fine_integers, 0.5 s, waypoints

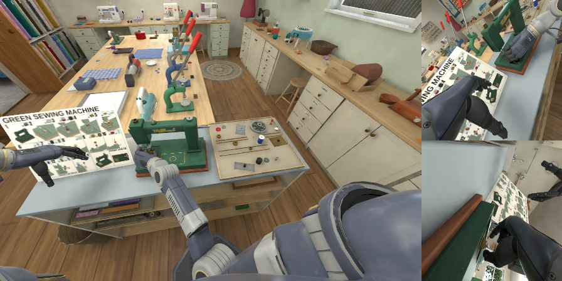R 546 197 74, 90 -4 -43, 6 100 3, 18, tips 15 24 124, 15 69 126, 6 44 74, -10 41 66, -21 39 60. L 448 436 174, 0 0 -100, -79 62 0, 96, tips 15 12 123, 21 -106 124, 4 -106 125, -13 -107 122, -28 -104 102. Base. Head -11 50. Camera 109 -12 624, 63 -13 -76, -20 -98 0
54552,19740,7360,762,20139,-117,1778,1497,2385,12422,1537,6946,12552,617,4381,7399,-970,4053,6641,-2107,3893,5966,44820,43568,17412,-13764,28230,-16,9600,1503,1199,12308,2110,-10567,12423,399,-10620,12530,-1254,-10690,12154,-2814,-10437,10222,0,0,0,-1998,8687

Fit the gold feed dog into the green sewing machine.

53774,19856,7546,779,20141,-131,1752,1513,2376,12428,1447,6955,12513,660,4314,7365,-972,4057,6641,-2087,3892,5980,44804,43567,17420,-13761,28222,-4,9600,1501,1199,12308,2111,-10567,12423,399,-10620,12530,-1255,-10690,12154,-2815,-10437,10222,11,8,1,-1991,8687
